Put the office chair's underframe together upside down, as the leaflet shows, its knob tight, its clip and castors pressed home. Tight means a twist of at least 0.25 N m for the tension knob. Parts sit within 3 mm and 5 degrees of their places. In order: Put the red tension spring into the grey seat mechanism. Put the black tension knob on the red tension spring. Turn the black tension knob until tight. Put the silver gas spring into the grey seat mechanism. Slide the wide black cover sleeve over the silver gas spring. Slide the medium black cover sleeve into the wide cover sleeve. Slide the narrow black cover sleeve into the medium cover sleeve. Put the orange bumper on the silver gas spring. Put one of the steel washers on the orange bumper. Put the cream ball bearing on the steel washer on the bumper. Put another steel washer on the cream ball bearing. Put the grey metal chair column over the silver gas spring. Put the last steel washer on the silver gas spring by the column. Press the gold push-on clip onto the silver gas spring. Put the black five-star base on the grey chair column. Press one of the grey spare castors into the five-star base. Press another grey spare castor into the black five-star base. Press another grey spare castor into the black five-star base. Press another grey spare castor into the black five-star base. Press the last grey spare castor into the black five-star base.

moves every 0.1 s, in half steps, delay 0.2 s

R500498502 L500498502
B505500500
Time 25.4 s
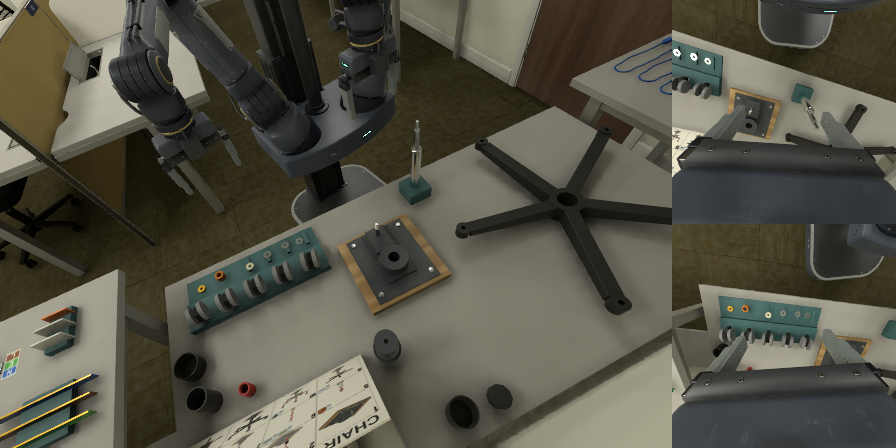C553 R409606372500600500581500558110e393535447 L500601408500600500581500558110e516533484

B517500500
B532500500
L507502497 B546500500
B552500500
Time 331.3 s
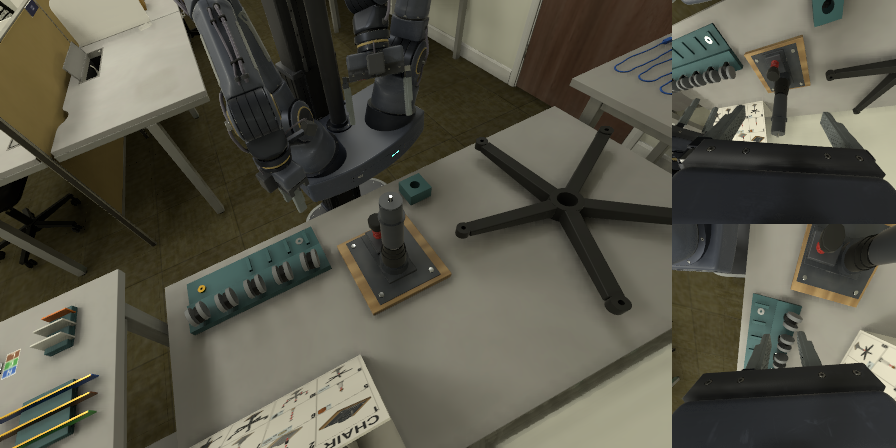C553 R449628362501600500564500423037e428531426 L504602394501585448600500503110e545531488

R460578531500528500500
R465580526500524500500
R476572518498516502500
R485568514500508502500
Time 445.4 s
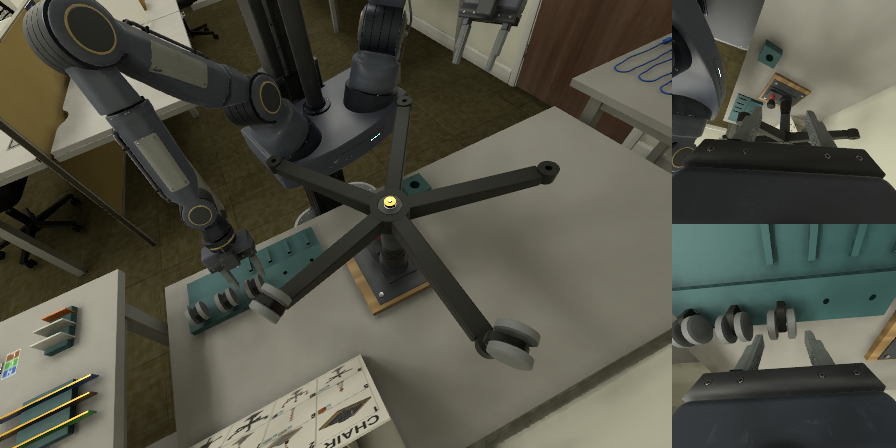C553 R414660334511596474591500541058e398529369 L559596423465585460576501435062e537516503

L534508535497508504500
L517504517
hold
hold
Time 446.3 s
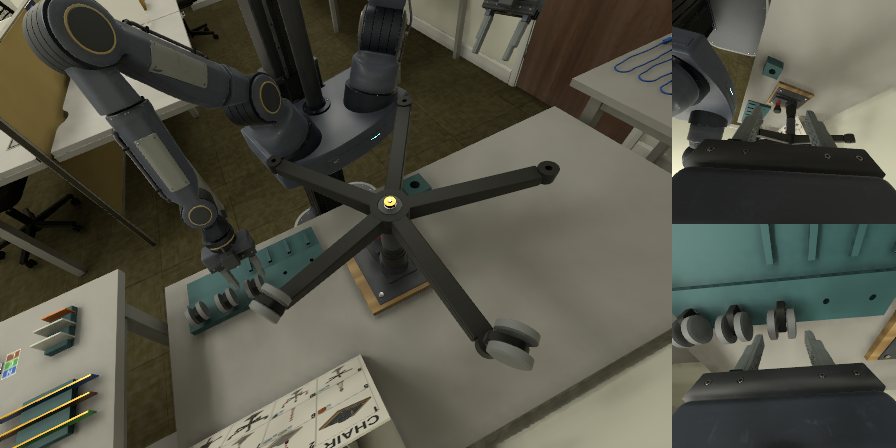C553 R414660334511596474591500541058e398529369 L569599432459582460571501429062e536511491

L500500502
hold
hold
hold
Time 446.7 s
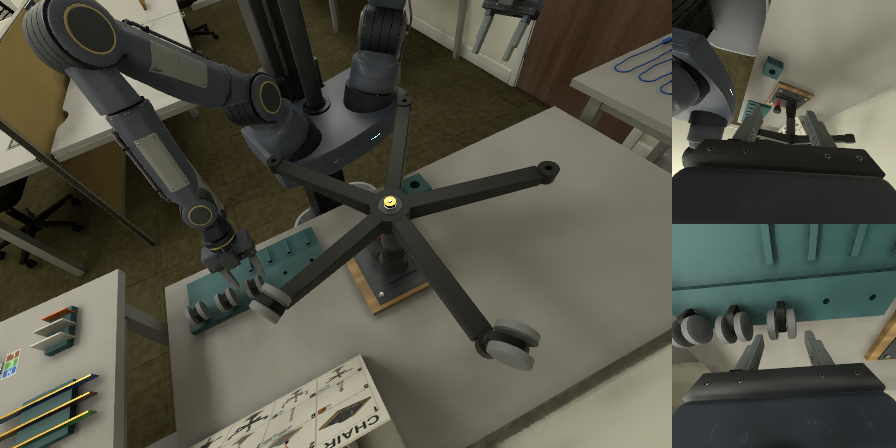C553 R414660334511596474591500541058e398529369 L569599432459582460571501429062e536511490

R500498502
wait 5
R498508500
R496518499
R496526501500502500500
R495532503502502500503
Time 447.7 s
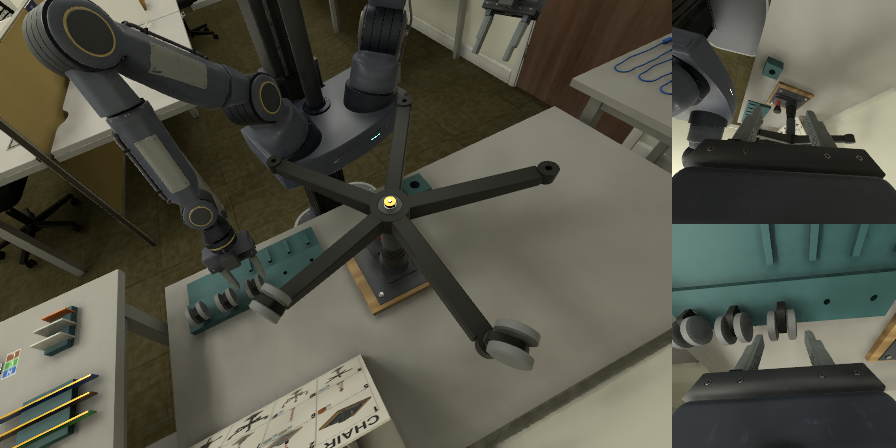C553 R413662333511596474591500541058e396531368 L569599432459582460571501429062e536511490

R498534502
R498532500e468536488
R498528502
R497522504498500500495
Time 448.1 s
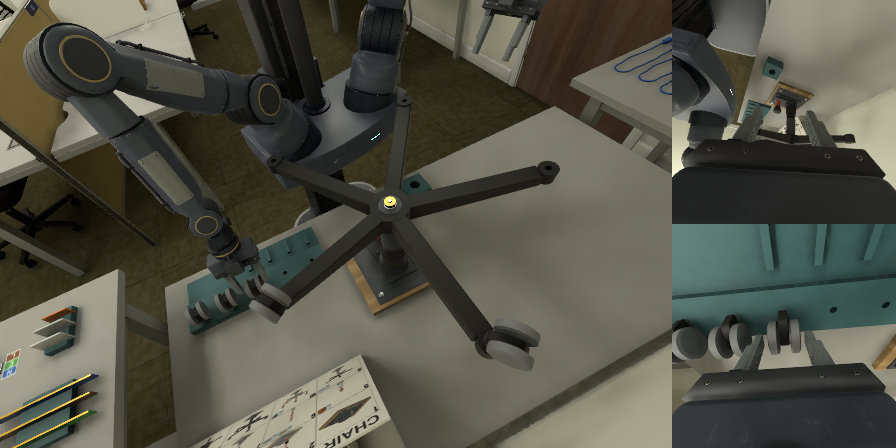C553 R413670333511596475592500540061e391538364 L569599432459582460571501429062e536512491

R500514500
R500510500500500500500
R502506500500500500505
hold
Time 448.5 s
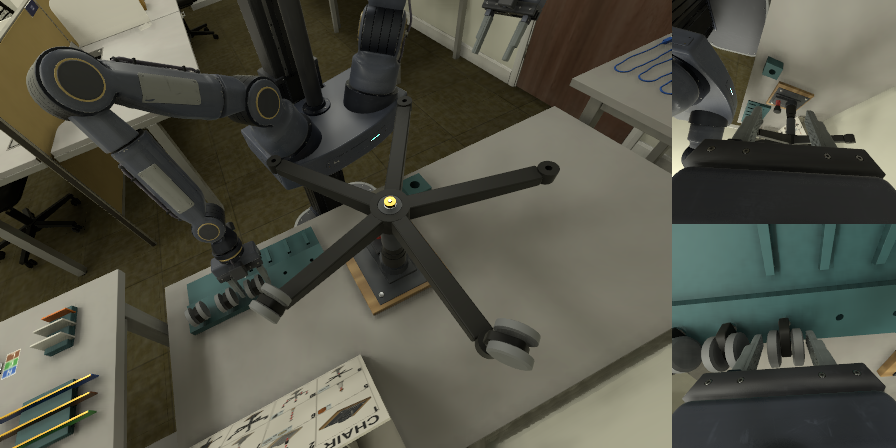C553 R413674333511596475592500540056e386543363 L569599432459582460571501429062e536512491

R500498502
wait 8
R500498502500500500460
R500498502500500500460
R500500502500500500460
hold
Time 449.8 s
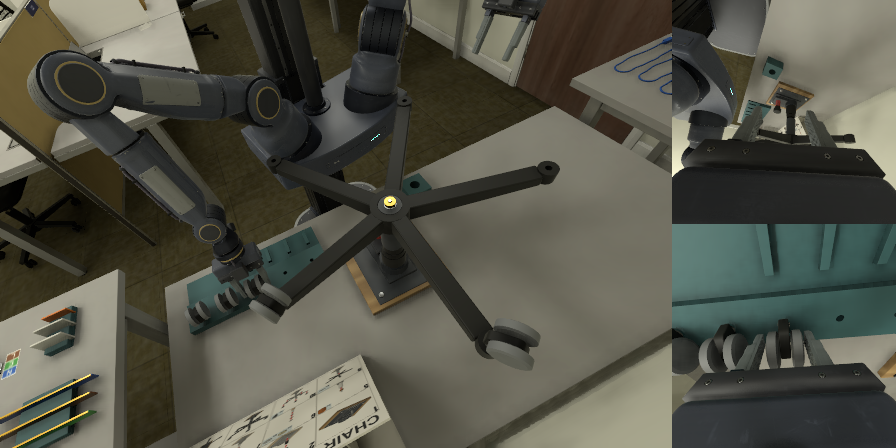C553 R413674334511596475592500540056e386543363 L569599432459582460571501429062e536512491

R500498500500500500460
R498498500500500500490
R498498500500500502490
R498498500500500502490
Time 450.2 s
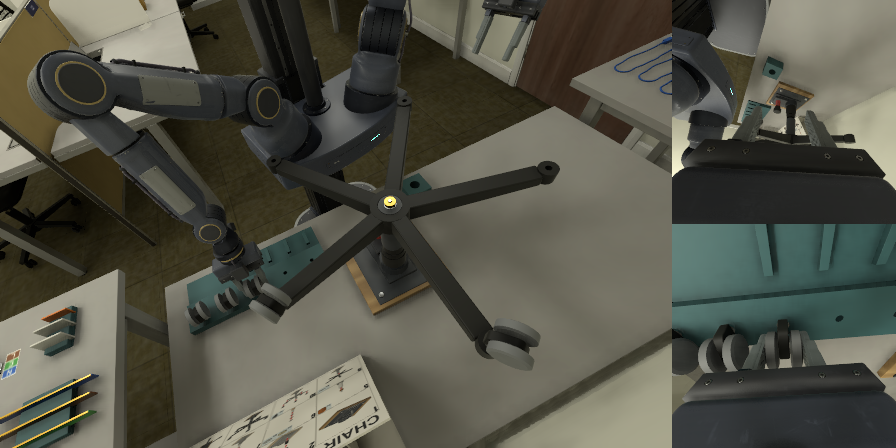C553 R413674334511596475592500540044e386543363 L569599432459582460571501429062e536512491

hold
hold
hold
hold
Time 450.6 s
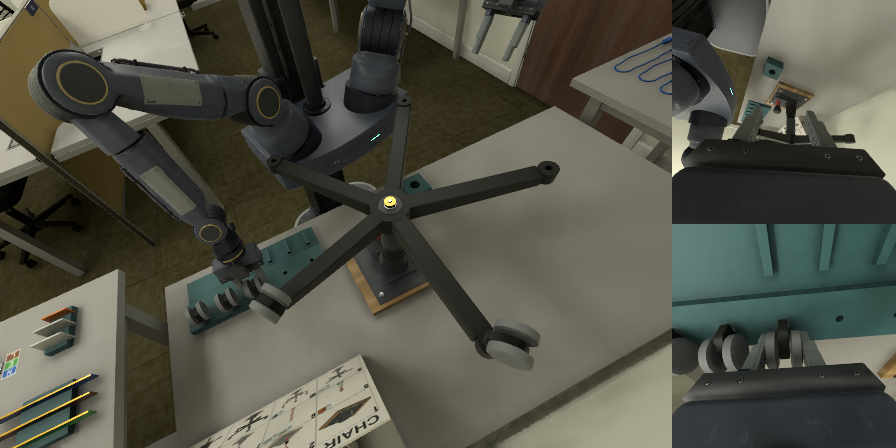C553 R413674334511596475592500540043e387543363 L569599432459582460571501429062e536512491

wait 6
R498488502
R500474502
R500460502
R500452500
R502444498
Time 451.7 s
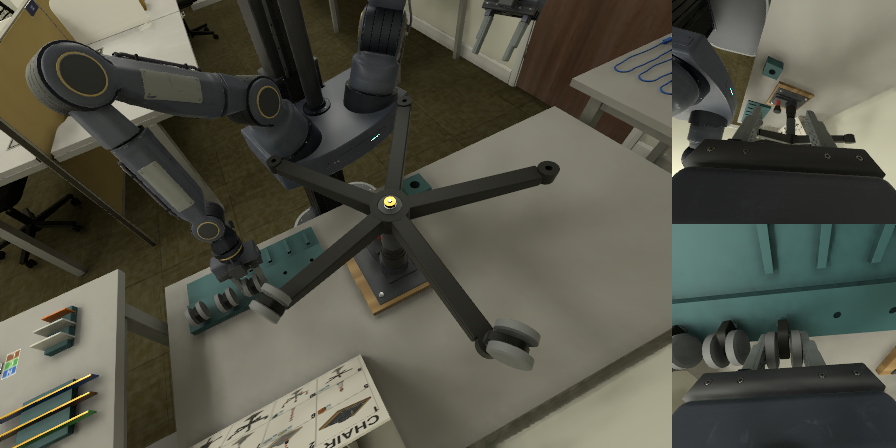C553 R413669334511596475592500540043e391538365 L569599432459582460571501429062e536512491

R505436495
R510428490e582438531
R515428484
R517426483500500500500e556454549
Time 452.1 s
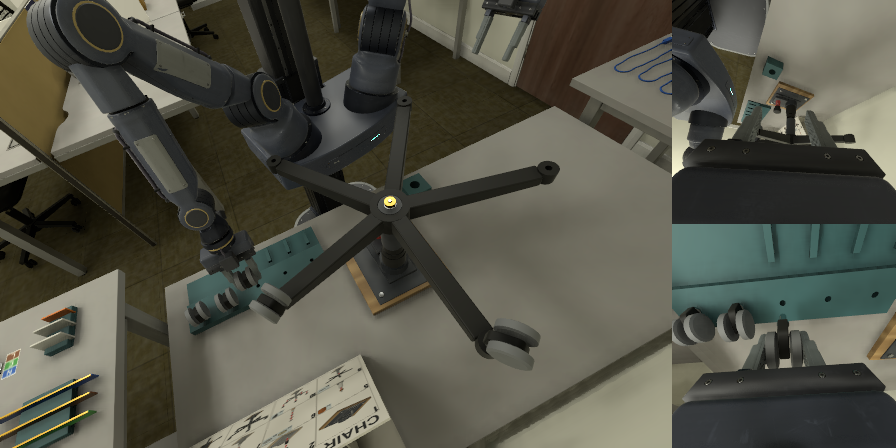C553 R414656332511596475592500540043e406525371 L569599432459582460571501429062e536512491

R521416484
R525412486500498500500
R530406489500494500500
R531408496500494500500
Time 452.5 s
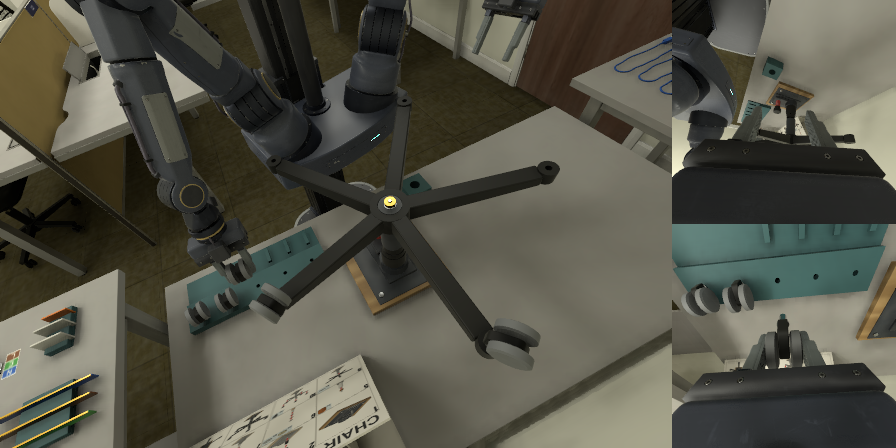C553 R419638328511596475591500541043e416515384 L569599432459582460571501429062e536512491

R533406500500494500500
R532408502500494500500
R530408501498494500500
R532408502500492500500
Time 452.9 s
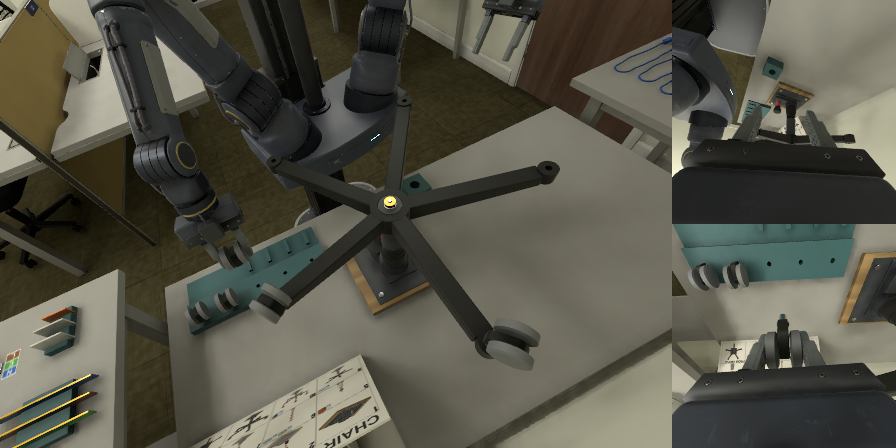C553 R426619328512596476589500545043e405512401 L569599432459582460571501429062e536512491

R534408502500492500500
R542410504500492500500
R548416505500492498500
R560430507500490498500
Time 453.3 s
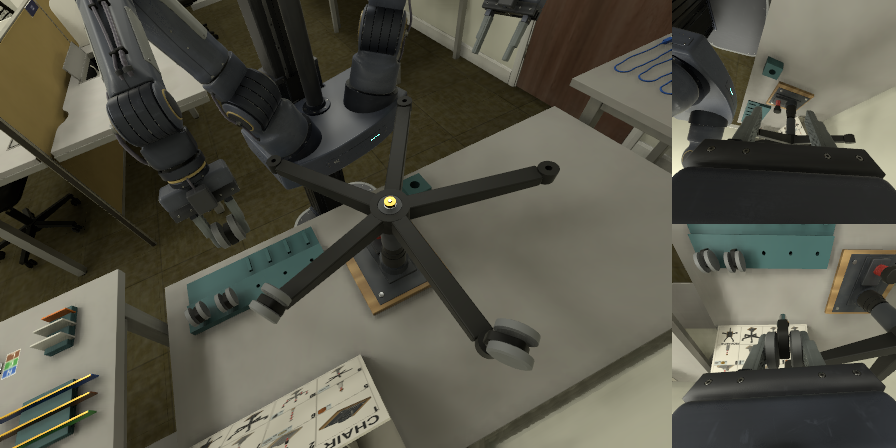C553 R433599328513596476587501550043e394515409 L569599432459582460571501429062e536512491

R575448510500490500500
R589466512500490500500
R595484513500490500500
R595494515500488500500
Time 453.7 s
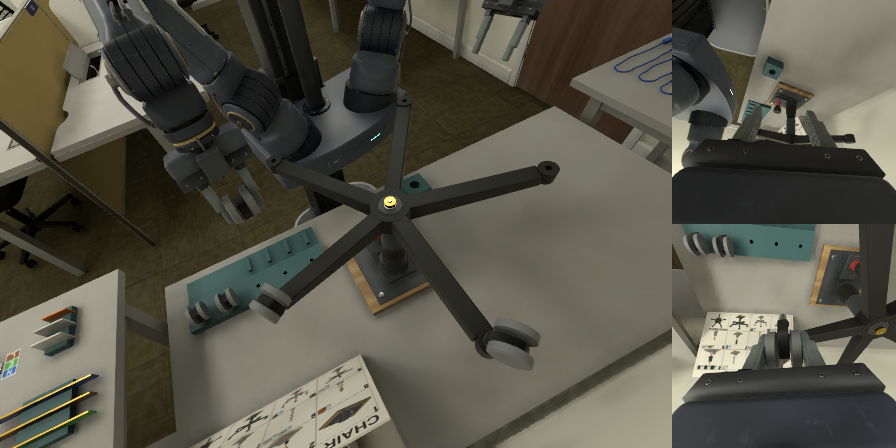C553 R449587329515596477583501556043e396515406 L569599432459582460571501429062e536512491

R597496516498488498500
R595496515498490498500
R595496515500490498500
R596496518500490500500
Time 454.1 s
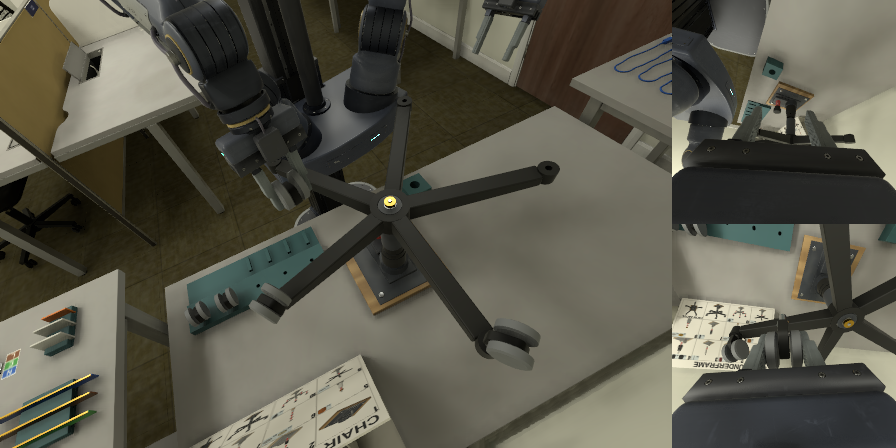C553 R469586332517596478579501562043e406512400 L569599432459582460571501429062e536512491

R596494518500490500500
R594494519500490498500
R592496517500490498500
R592498517500490498500
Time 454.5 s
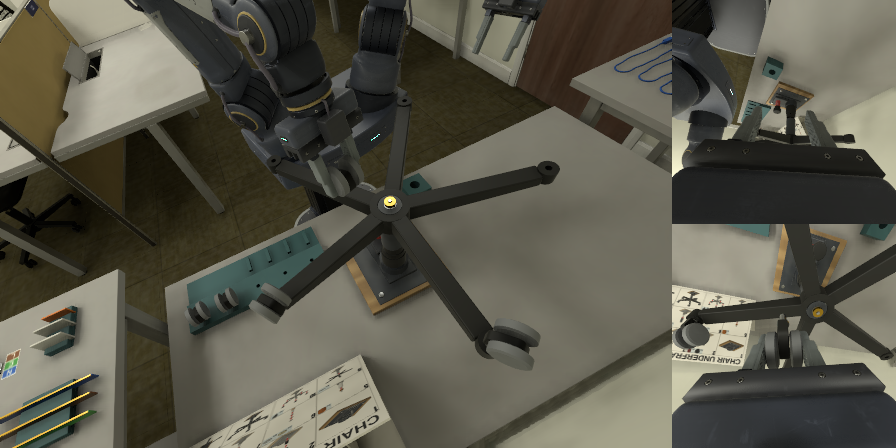C553 R490586335518596479574501568043e420510395 L570599432459582460571501429062e536512491

R591500517500490500500
R591500517500490500500
R589502514500492498500
R587502512500492498500
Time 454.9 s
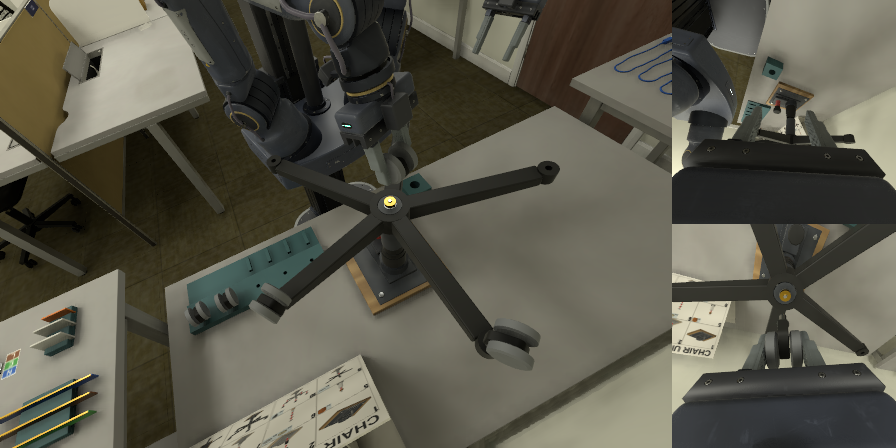C553 R511586339519596481568500573043e435511391 L570599432459582460571501429062e536512491

R587502512502490498500
R586502510502490498500
R582500507500492498500
R582500507500492498500
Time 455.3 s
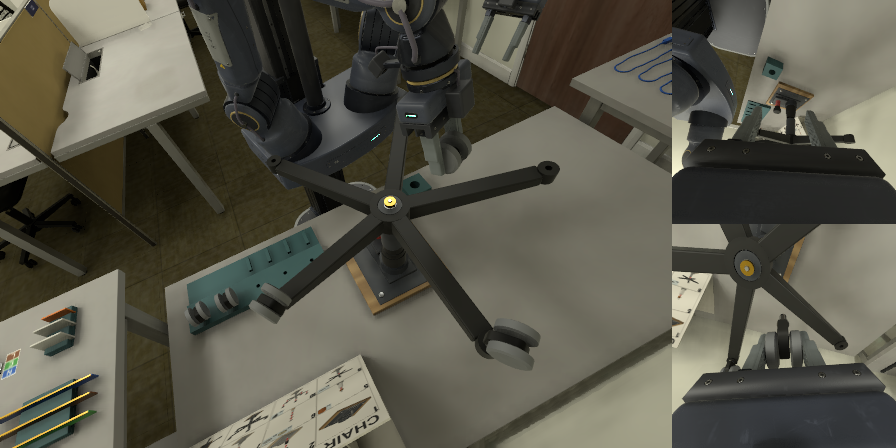C553 R530587341521597484564499577043e450515387 L570599432459582460571501429062e536512491

R582502509502492498500
R581504511502492498500
R581504511500490498500
R583504513500490498500
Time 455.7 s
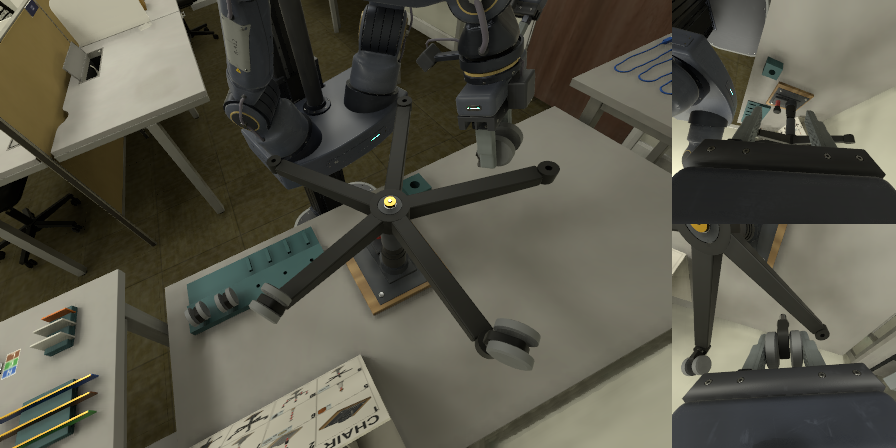C553 R549587342522597487559498581043e466522385 L570599432459582460571501429062e536512491

R583502515502492498500
R583504515502492498500
R575510512500492498500
R555520508500494498500
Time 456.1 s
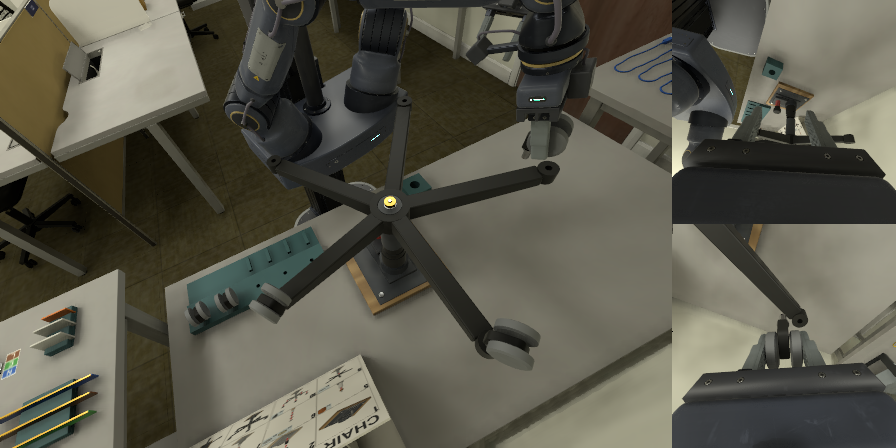C553 R568589345523597490553496585043e482534383 L570599432459582460571501429062e536512491

R528528505
R506528499
R498522500
R498514502
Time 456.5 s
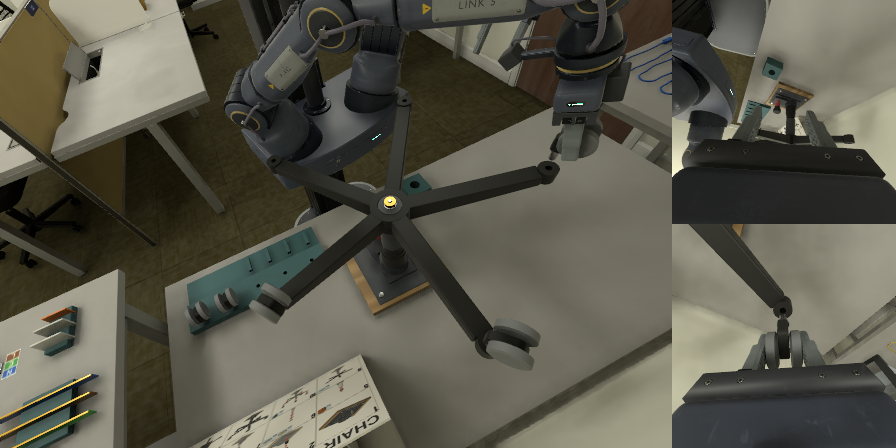C553 R576594346524597491551496586043e489542383 L570599432459582460571501429062e536512492

hold
hold
R496498499
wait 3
R494498499
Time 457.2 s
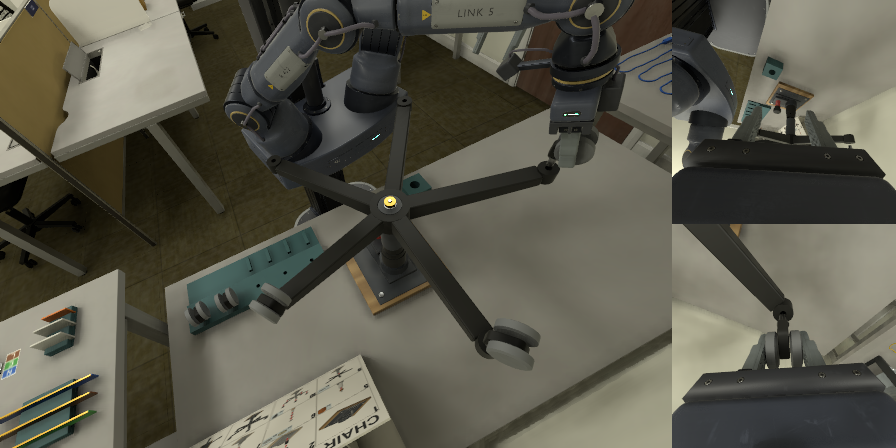C553 R576596346524597491551496586043e489542382 L570599432459582460571501429062e536512491

hold
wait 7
R500500502
R502502502
R502502502
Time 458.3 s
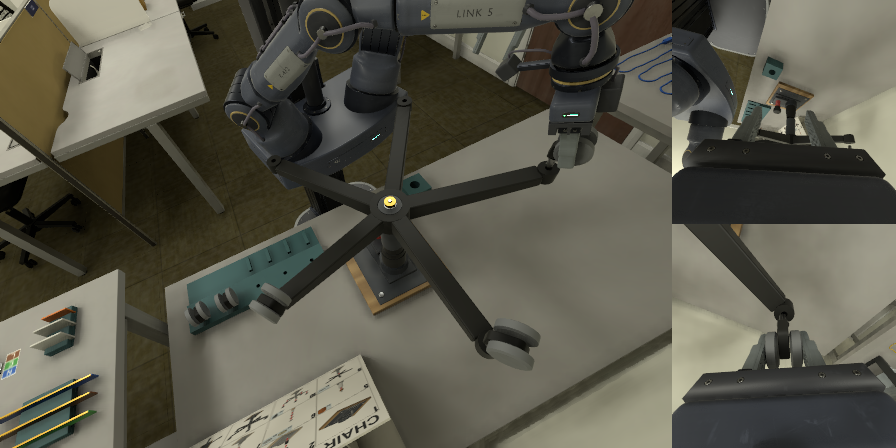C553 R576596346524597491551496586043e489542382 L570599432459582460571501429062e536512491

R498502502
R496504499
R496506499
R496510499
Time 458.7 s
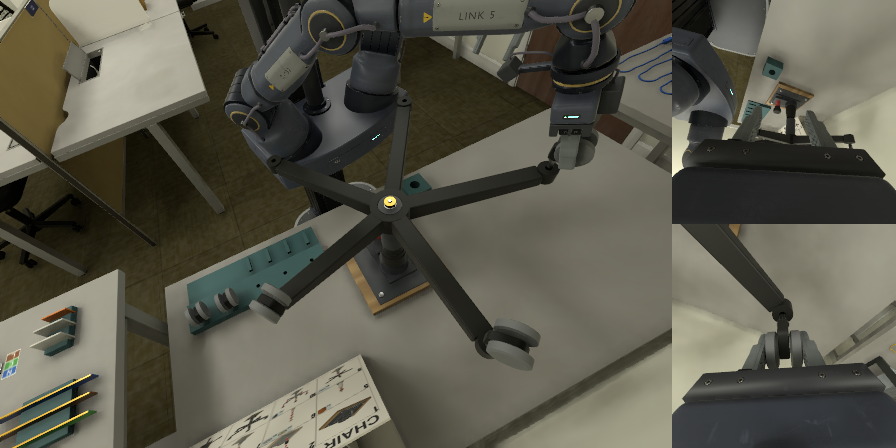C553 R576598346524597491551496586043e490542382 L570599432459582460571501429062e536512491

R496510499
R496510499
R496512501
R498512502
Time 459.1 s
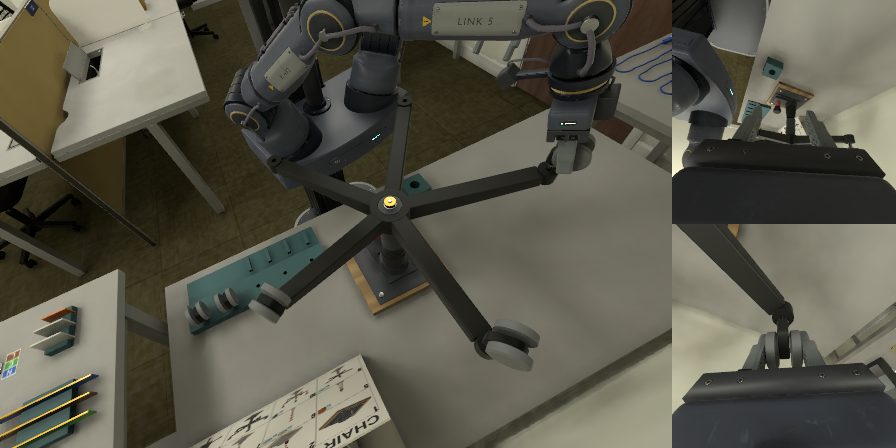C553 R576600346524597491551496586043e489542382 L570599432459582460571501429062e536512491

R498508502
R498506502
R496502501
R496500501
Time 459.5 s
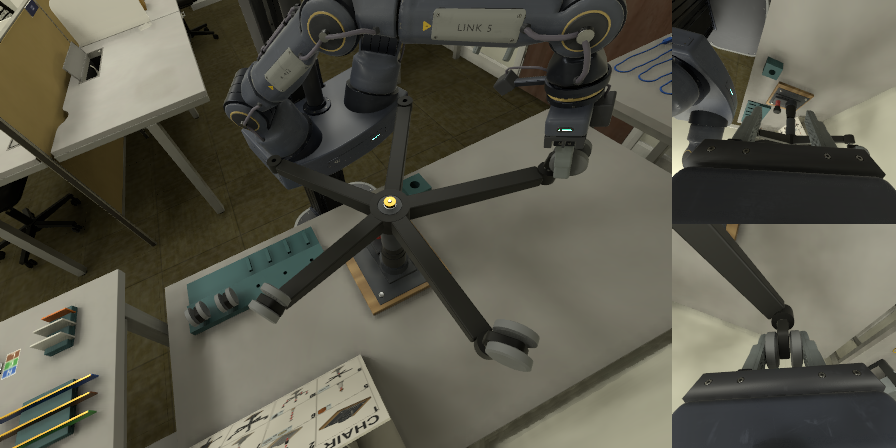C553 R576603346524597491551496586043e489542382 L570599432459582460571501429062e536512491

hold
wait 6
R498500502499500504500
R501504504
R503506507497500506500
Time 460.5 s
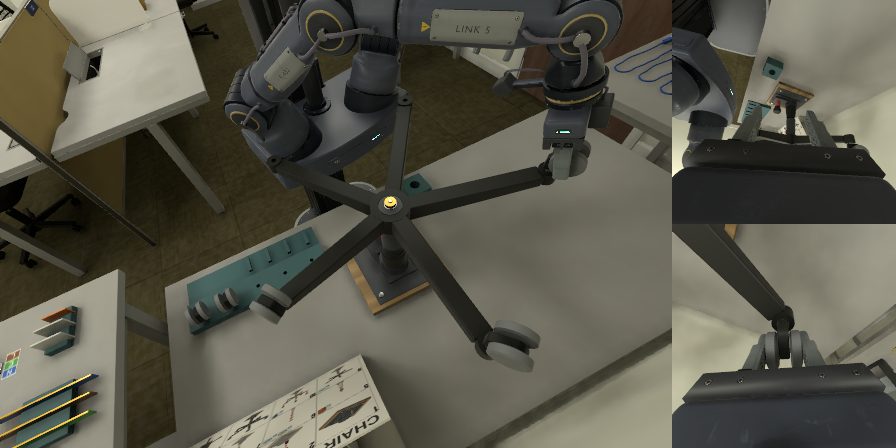C553 R576603346525596491551495586043e489542382 L570599432459582460571501429062e536512491

R502508509497500506500
R503510507495502507500
R503510507495502507500
R504510509495502507500
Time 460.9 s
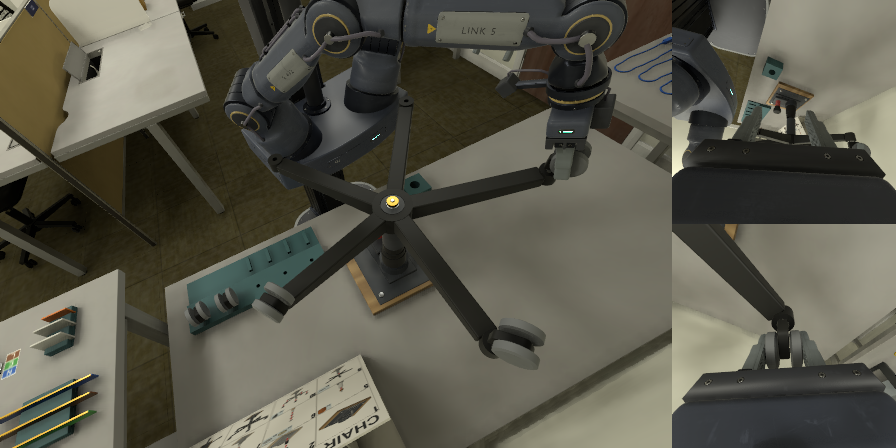C553 R578605347522597489550498586043e492545383 L570599432459582460571501429062e536512491

R502510509495502507500
R501506506
R499504504497502506500
R498504502
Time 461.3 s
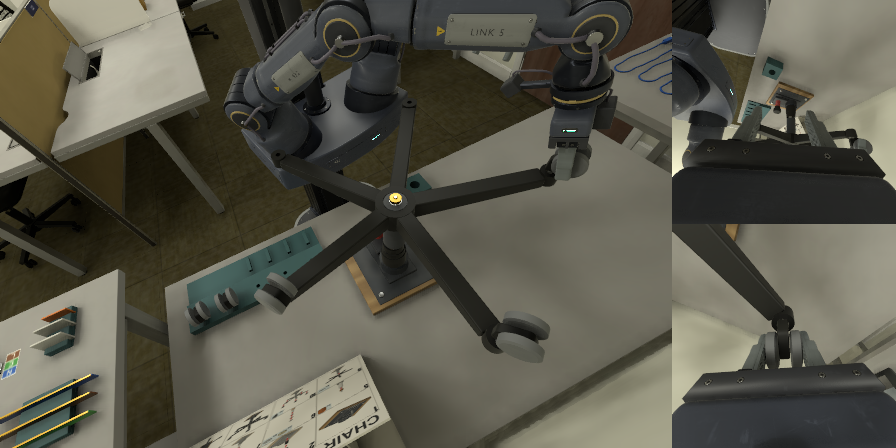C553 R579608348519597486551502586043e495548385 L570599432459582460571501429062e536512491

R496502501
R496502499
R494504499
hold
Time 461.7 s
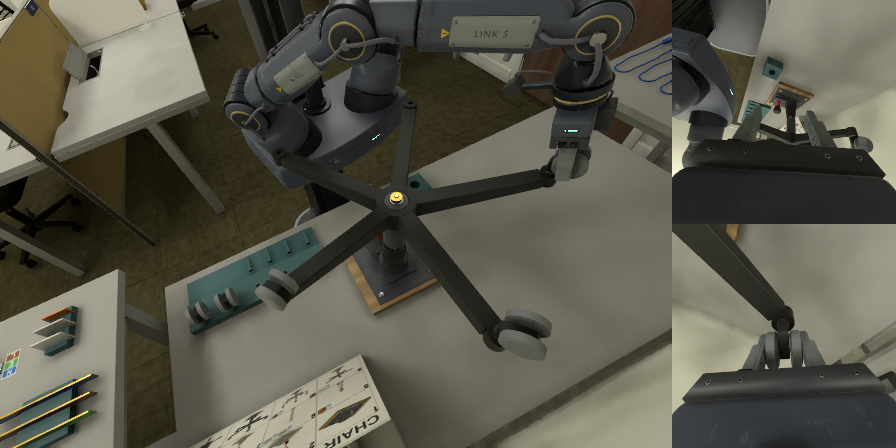C553 R580608349518597486551503586043e496549385 L570599432459582460571501429062e536512491

hold
hold
hold
hold
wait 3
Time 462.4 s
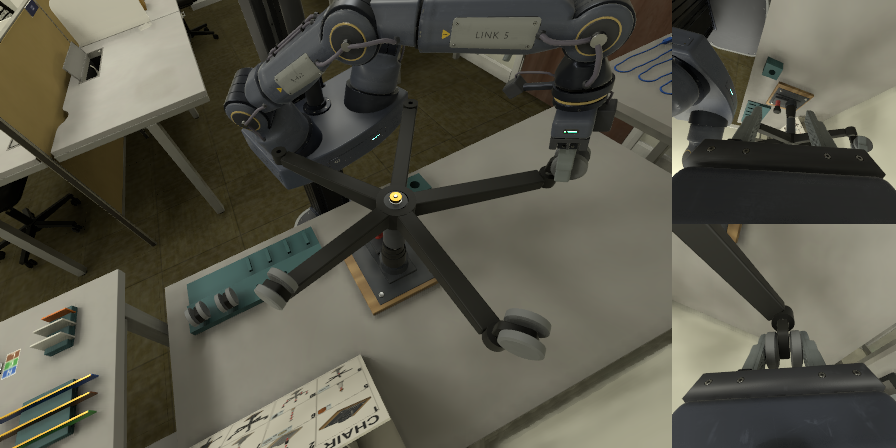C553 R580609349517598486551504586043e496549385 L570599432459582460571501429062e536512491

R496502499
R496506499
R498508500
R498508500
hold
R496504497
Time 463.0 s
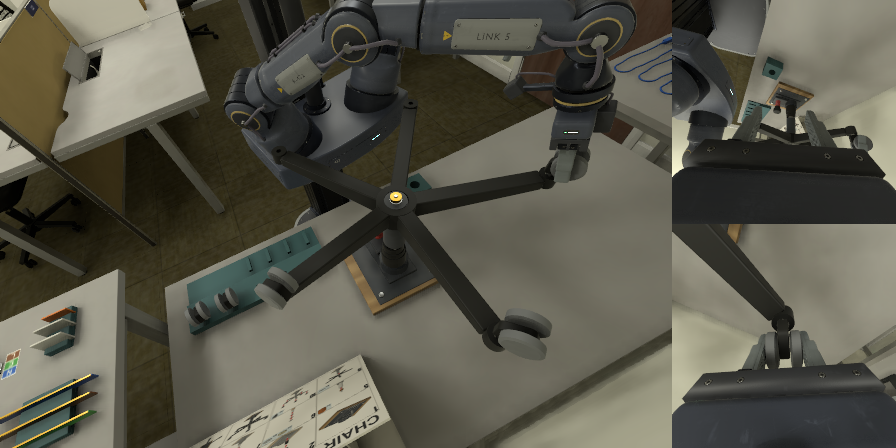C553 R580610349516598486551504586043e497550385 L570599432459582460571501429062e536512491

hold
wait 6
R498508500500500500500
R500512500500500502500
R498510500498502502500
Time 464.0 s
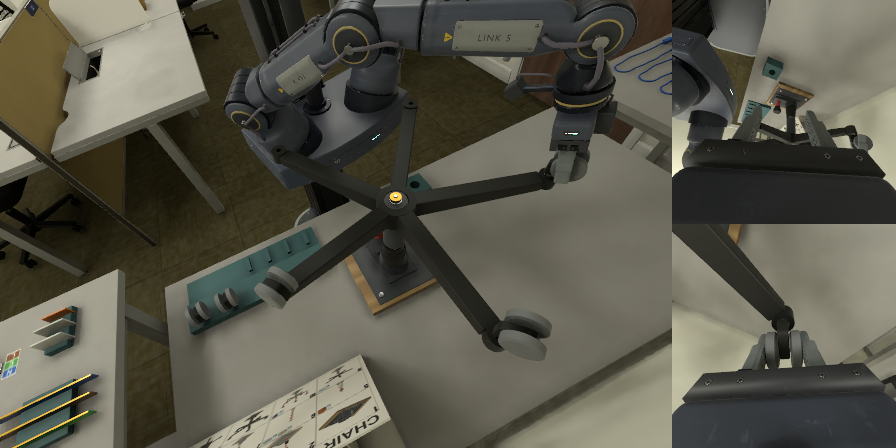C553 R580610349516598486551504586043e497551385 L570599432459582460571501429062e536512491

R496506499
hold
hold
hold
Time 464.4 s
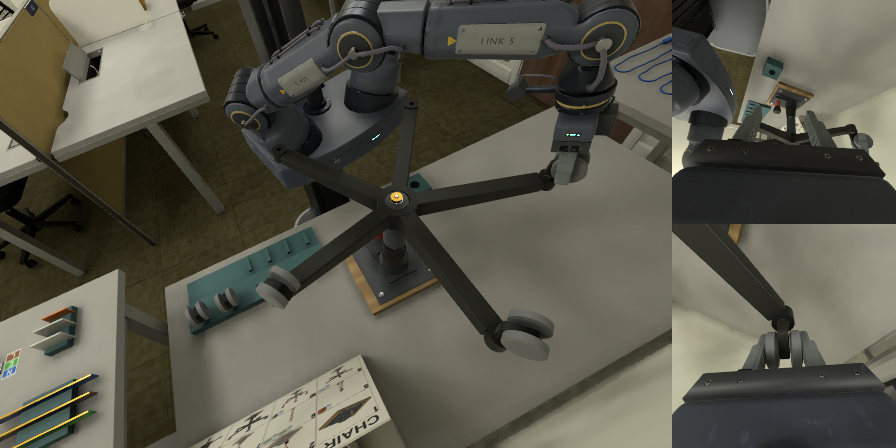C553 R580611349514598486551505586043e498553385 L570599432459582460571501429062e536512491

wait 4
R492496499500502498500
R490490498499502494500
R492484499
R496482499
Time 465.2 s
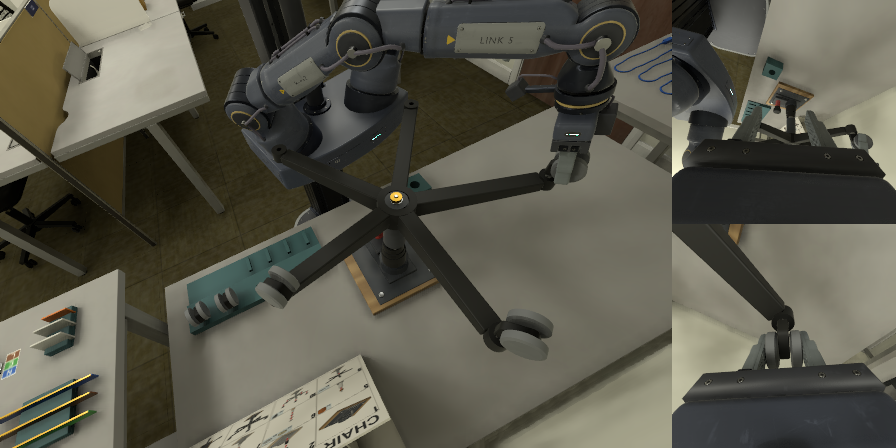C553 R580610349516598486551504586043e497550385 L570599432459582460571501429062e536512491

R492480501499500496500
R484480501499500496500
R482480501501500496500
R482478499501500496500
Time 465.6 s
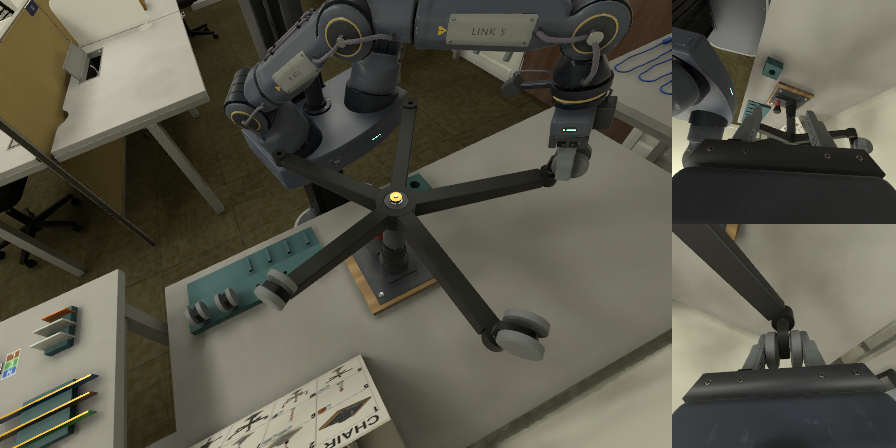C553 R579607348520597486551502586043e493545385 L570599432459582460571501429062e536512491

R482478499499500496500
R482478499499502496500
R484480499498502498500
R486482499500500498500
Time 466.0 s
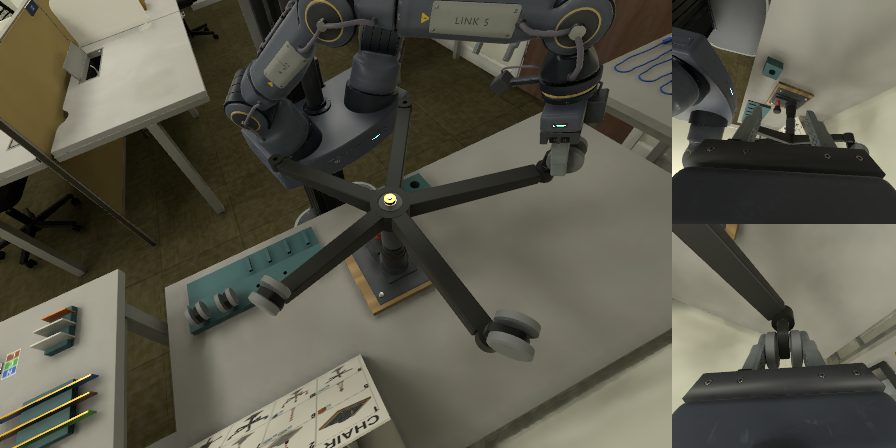C553 R576603348525596486551499586043e488539385 L570599432459582460571501429062e536512491

R488486500500500498500
R490488500
R494490501
R496490501
